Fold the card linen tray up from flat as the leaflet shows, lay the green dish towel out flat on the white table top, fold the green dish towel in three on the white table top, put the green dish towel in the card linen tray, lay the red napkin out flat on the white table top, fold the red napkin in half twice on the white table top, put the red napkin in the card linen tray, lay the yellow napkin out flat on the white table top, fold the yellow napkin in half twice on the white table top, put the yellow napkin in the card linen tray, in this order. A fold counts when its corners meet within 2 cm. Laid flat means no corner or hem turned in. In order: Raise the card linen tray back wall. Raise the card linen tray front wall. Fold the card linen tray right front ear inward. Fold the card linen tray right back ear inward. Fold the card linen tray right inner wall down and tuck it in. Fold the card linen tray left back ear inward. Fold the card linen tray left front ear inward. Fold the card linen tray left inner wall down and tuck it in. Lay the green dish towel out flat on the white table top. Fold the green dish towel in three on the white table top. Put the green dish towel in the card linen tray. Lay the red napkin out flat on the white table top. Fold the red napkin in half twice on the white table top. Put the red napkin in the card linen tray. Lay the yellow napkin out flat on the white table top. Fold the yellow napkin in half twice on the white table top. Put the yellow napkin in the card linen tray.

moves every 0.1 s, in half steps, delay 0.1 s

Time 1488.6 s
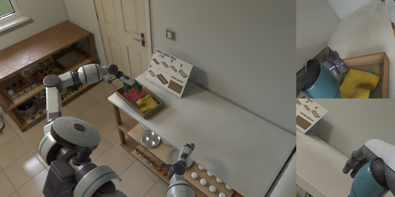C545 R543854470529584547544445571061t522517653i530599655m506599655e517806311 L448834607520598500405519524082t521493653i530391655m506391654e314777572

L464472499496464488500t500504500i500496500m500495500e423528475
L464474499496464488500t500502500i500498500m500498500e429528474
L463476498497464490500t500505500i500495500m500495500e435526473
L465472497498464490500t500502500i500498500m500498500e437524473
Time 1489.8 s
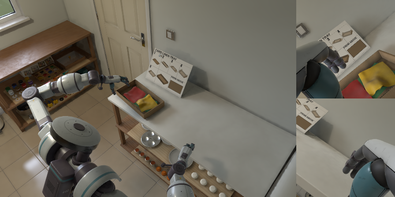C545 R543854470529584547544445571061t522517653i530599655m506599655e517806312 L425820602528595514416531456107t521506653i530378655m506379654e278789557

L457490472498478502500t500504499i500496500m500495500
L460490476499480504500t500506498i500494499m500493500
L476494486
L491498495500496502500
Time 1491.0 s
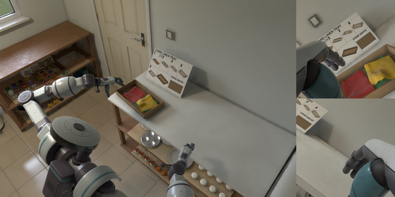C545 R543854470529584546544445571061t522517653i530599655m506599655e517806312 L416818597524596518423529443119t521514652i530370654m506370654e271793551

hold
hold
hold
hold
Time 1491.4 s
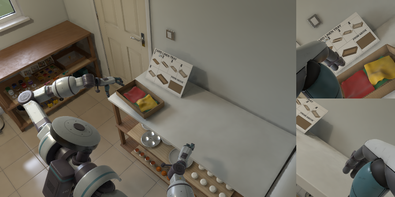C545 R543854470529584546544445571061t522517653i530599655m506599655e517806312 L416818597524596518423529443119t521514652i530370654m506370654e271793552

done
